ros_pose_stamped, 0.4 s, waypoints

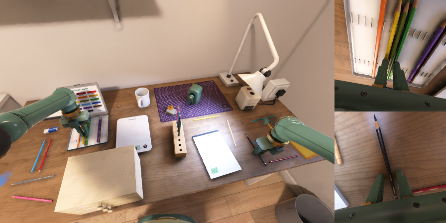R 405 -432 13, 0 0 -100, 20 -98 0, 26. L 497 421 25, -24 -6 -97, 24 -97 0, 12. Base. Head 0 50. Camera 141 0 626, 64 0 -77, 0 -100 0
right_pose: {position: {x: 0.4047, y: -0.4317, z: 0.0128}, orientation: {x: 0.995, y: 0.098, z: 0.000, w: 0.000}}
right_gripper: {position: 0.0264}
left_pose: {position: {x: 0.4971, y: 0.4209, z: 0.0249}, orientation: {x: 0.985, y: 0.121, z: -0.122, w: 0.016}}
left_gripper: {position: 0.0124}
base: {forward: 0.0000, left: 0.0000, turn_left: 0.000}
head: {pan: 0.001, tilt: 0.873}

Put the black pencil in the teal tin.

right_pose: {position: {x: 0.4047, y: -0.4322, z: 0.0127}, orientation: {x: 0.995, y: 0.101, z: 0.002, w: 0.002}}
right_gripper: {position: 0.0004}
left_pose: {position: {x: 0.4968, y: 0.4212, z: 0.0244}, orientation: {x: 0.985, y: 0.121, z: -0.120, w: 0.016}}
base: {forward: -0.0001, left: 0.0001, turn_left: -0.001}
head: {pan: 0.005, tilt: 0.871}
